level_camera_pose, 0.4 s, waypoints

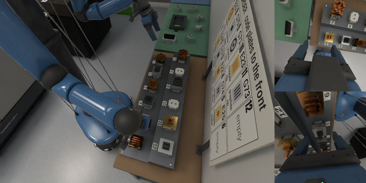R -28 587 250, 11 91 40, -96 0 28, 80. L 72 515 743, 41 90 -12, -29 0 -96, 80. Base. Camera 685, -6 83 56, 100 7 0
R493647312511591540404500528080 L518629436541590488471500404080 B500500500

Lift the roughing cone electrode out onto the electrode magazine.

R495659318512591540404500528080
